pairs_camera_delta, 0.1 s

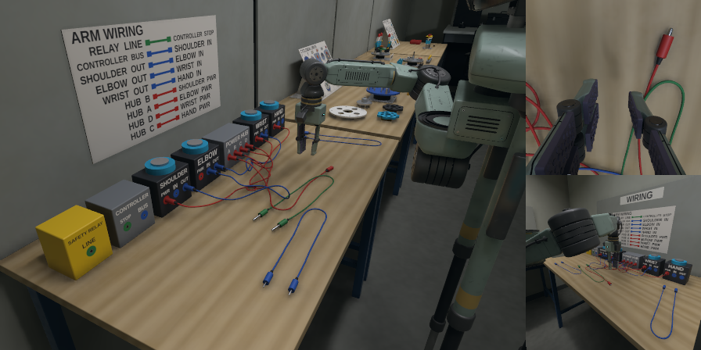R 147 -88 1174, -1 89 46, 87 24 -44, 30. Base. Camera 547, 0 -89 -46

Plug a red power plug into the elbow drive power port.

position x=+51 y=+13 z=+6 rotation rx=-0.5 ry=+10.7 rz=+5.5 | base forward=+0 left=+0 turn_left=+0.0
